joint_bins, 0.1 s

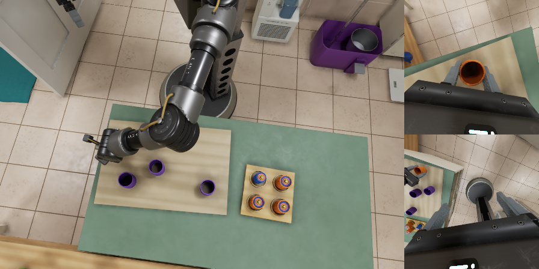R joints 134 -9 -108 86 -67 45 -173, 453 60 427, 0 0 -100, 0 -100 0, 110. L joints 87 51 -123 82 -34 14 -117, 567 386 52, 18 -35 -92, -89 -46 0, 47. Torso joints 875. Camera 363 748 1101, -14 -25 -96, -91 41 3

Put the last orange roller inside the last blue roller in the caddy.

128 128 128 128 128 128 128 255 137 132 129 134 120 129 130 88 128
